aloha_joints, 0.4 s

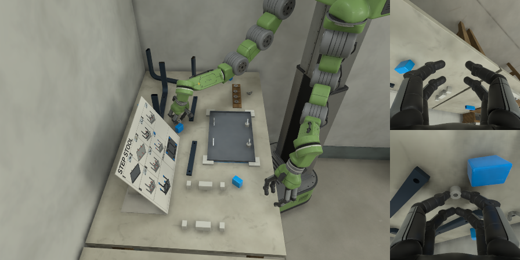R joints -14 38 9 48 124 112 134, 656 -137 873, 13 -31 -94, 92 38 0, 16, tips 18 -15 146, 18 18 146, -18 6 143, -18 -6 144. L joints 44 -2 42 76 56 -125 -78, 472 498 937, 34 4 -94, -13 99 0, 37, tips 18 27 147, 18 -27 146, -18 -26 147, -18 27 147. Torso joints 755. Base. Camera 927 926 1874, -23 -67 -71, -93 36 -4
[0.760, -0.027, 0.734, 1.332, 0.975, -2.182, -1.366, 0.30, 0.018, 0.027, 0.147, 0.018, -0.027, 0.146, -0.018, -0.026, 0.147, -0.018, 0.027, 0.147, -0.249, 0.662, 0.156, 0.842, 2.161, 1.959, 2.338, 0.13, 0.018, -0.015, 0.146, 0.018, 0.018, 0.146, -0.018, 0.006, 0.143, -0.018, -0.006, 0.144, 0.755, 0.000, 0.000, 0.000]

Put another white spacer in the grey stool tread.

[0.761, -0.028, 0.735, 1.333, 0.976, -2.183, -1.366, 0.30, 0.018, 0.027, 0.147, 0.018, -0.027, 0.146, -0.018, -0.026, 0.146, -0.018, 0.026, 0.146, -0.262, 0.584, 0.258, 0.925, 2.083, 2.098, 2.205, 0.01, 0.018, -0.003, 0.142, 0.018, -0.001, 0.139, -0.018, -0.001, 0.140, -0.018, 0.002, 0.140, 0.755, 0.000, 0.000, 0.000]
